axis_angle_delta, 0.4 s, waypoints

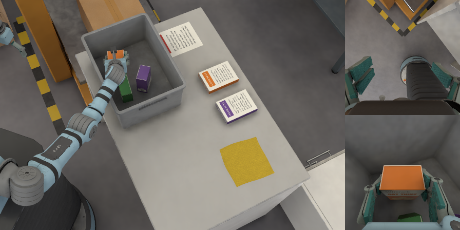R 702 -188 833, 69 34 -64, 44 -90 0, 68. L 553 212 888, 0 0 -100, 0 -100 0, 120. Camera -115 -687 2281, 40 12 -91, 32 -95 2

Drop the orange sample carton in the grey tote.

right position: 0.0 0.0 0.1; rotation: 0.31 -0.89 0.34 0.1; gripper: 6.5
left position: 0.0 0.0 0.0; rotation: 0.22 0.98 -0.01 0.1
